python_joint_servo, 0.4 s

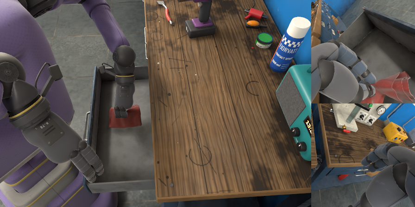R joints 103 0 -87 105 -117 100 -77, 406 80 1109, 0 0 -100, 100 0 0, 83, tips 17 -11 104, 26 92 107, 7 92 107. L joints -45 48 13 128 66 -44 -42, 236 325 817, 3 -2 -100, -66 75 -3, 0, tips 17 -27 106, 26 -39 106, 7 -39 106. Torso joints 382. Camera 667 19 1585, -39 44 -81, 75 66 -1
right.servo_j([1.790, -0.009, -1.522, 1.839, -2.047, 1.745, -1.350])
right.gripper.move(0.083)
right.move_thumb(0.017, -0.011, 0.104)
right.move_index(0.026, 0.092, 0.107)
right.move_middle(0.007, 0.092, 0.107)
left.servo_j([-0.781, 0.834, 0.221, 2.231, 1.155, -0.769, -0.728])
left.gripper.move(0.000)
left.move_thumb(0.017, -0.027, 0.106)
left.move_index(0.026, -0.039, 0.106)
left.move_middle(0.007, -0.039, 0.106)
torso.move(0.382)

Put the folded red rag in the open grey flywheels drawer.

right.servo_j([1.790, -0.008, -1.522, 1.838, -2.047, 1.744, -1.351])
left.servo_j([-0.868, 0.795, 0.227, 2.121, 1.242, -0.645, -0.894])
left.move_thumb(0.022, -0.063, 0.087)
left.move_index(0.026, -0.018, 0.090)
left.move_middle(0.007, -0.027, 0.098)
